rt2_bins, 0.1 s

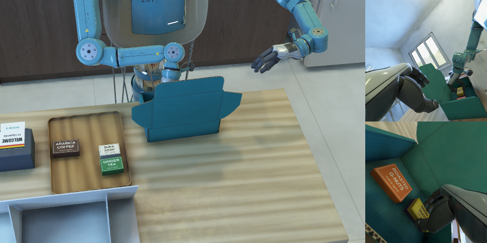R 454 -39 837, 1 -31 -95, 100 0 1, 33, tips 16 21 125, 19 70 125, 3 68 124. L 455 275 1008, 4 -71 -71, -38 64 -67, 47, tips 15 -15 125, 21 -78 126, 4 -78 125. Base. Camera 1735 -355 2222, -66 19 -73, 23 97 5

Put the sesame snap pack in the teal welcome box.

0 128 128 128 128 128 128 163 128 127 128 128 129 128 128 129 128 128 128 128 128 128 128 131 128 128 128 128 128 128 128 128 128 128 128 128
